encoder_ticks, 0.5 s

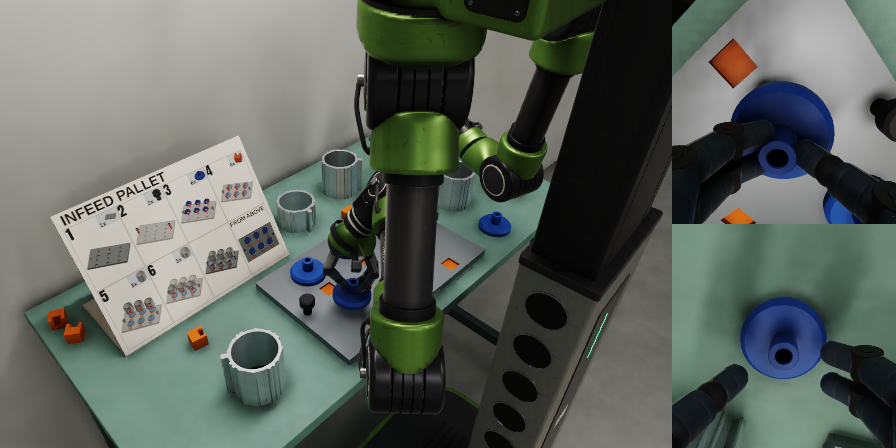R joints 20 2 107 25 -77 142, 508 -326 71, -1 0 -100, -94 -34 1, 48, tips 0 -33 145, 12 32 147, -12 32 147. L joints -49 -32 138 -41 -102 -99, 247 138 89, 0 0 -100, 74 67 0, 12, tips 0 14 144, 12 -15 146, -12 -16 146. Torso joints 674. Base. Camera -265 731 864, 53 -57 -62, -73 -68 0
2271,2065,3266,2328,1169,3664,48,0,-33,145,12,32,147,-12,32,147,1493,1681,3614,1582,885,921,12,0,14,144,12,-15,146,-12,-16,146,674,0,0,2048

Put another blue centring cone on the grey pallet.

2273,2057,3224,2338,1220,3637,47,0,-32,146,12,32,147,-12,31,147,1541,1678,3572,1625,945,918,0,0,3,139,12,-4,142,-12,-6,142,674,0,0,2048
